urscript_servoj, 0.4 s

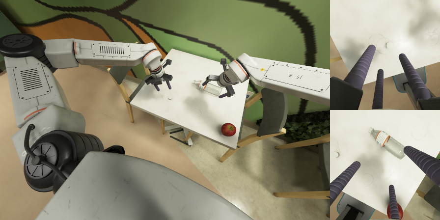R joints 107 29 66 102 63 62 -17, 672 -10 897, 42 20 -89, 90 -24 37, 116. L joints 107 67 64 119 63 73 30, 578 265 858, 27 -14 -95, -7 -99 12, 66. Torso joints 679. Camera 118 32 1422, 47 23 -85, 44 -90 0
servoj([1.8758, 0.5078, 1.1533, 1.7811, 1.0937, 1.0880, -0.2928]) # right
rq_move(0) # right
servoj([1.8649, 1.1668, 1.1211, 2.0711, 1.0922, 1.2701, 0.5184]) # left
rq_move(110) # left
set_torso([0.679])

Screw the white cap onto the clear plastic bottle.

servoj([1.7959, 0.2109, 1.1056, 1.4077, 1.1382, 1.2248, -0.5339]) # right
servoj([1.7748, 0.8878, 1.1218, 1.8215, 1.1907, 1.4201, 0.4871]) # left
rq_move(139) # left
